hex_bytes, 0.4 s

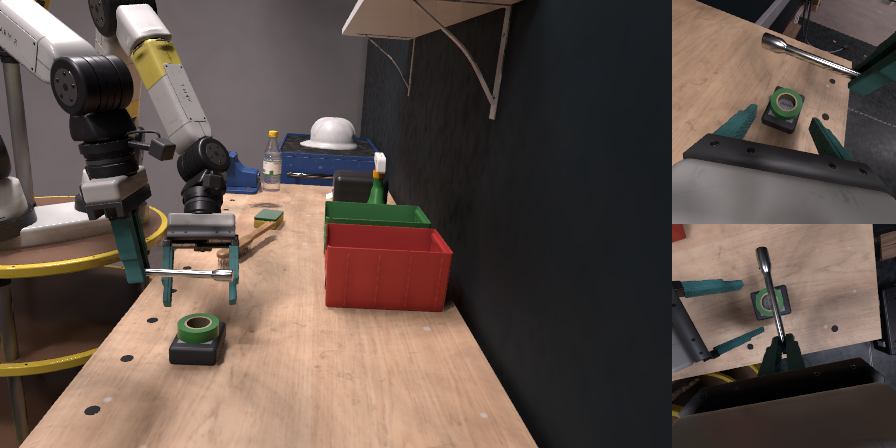R -266 293 669, 17 98 1, 4 0 -100, 10. L -195 361 737, 15 71 -69, -98 0 -21, 90. Camera 431, 2 29 96, 100 -7 0

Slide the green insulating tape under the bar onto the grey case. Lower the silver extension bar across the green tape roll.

838734ADE800800801FFF6B76EF3EF7FF8008012E8
